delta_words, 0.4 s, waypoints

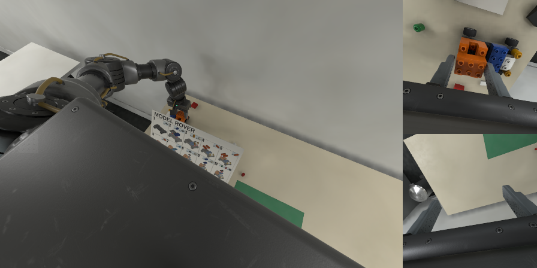R 568 281 -57, 0 100 0, -85 0 53, 110. L -112 736 517, 0 100 0, -90 0 43, 53. Base. Head 32 62. Camera 831, 0 88 47, 100 0 0

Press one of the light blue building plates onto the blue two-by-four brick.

R right 0 L right 9 up 78 near 4 cw 4 close 12 B500500500
